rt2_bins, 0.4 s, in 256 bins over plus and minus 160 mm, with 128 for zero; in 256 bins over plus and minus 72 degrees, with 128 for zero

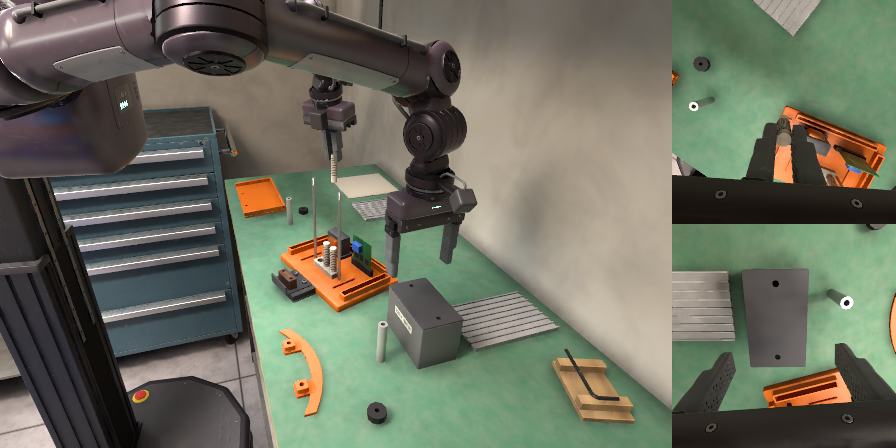R 597 -266 974, 0 1 -100, -97 -22 0, 90. L 518 95 1039, 13 11 -99, 68 -74 1, 13. Base. Camera 373 -787 1329, 15 87 -46, 99 -17 0

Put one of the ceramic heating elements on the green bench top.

0 88 195 167 128 128 162 206 105 188 83 128 128 76 236 128 128 128
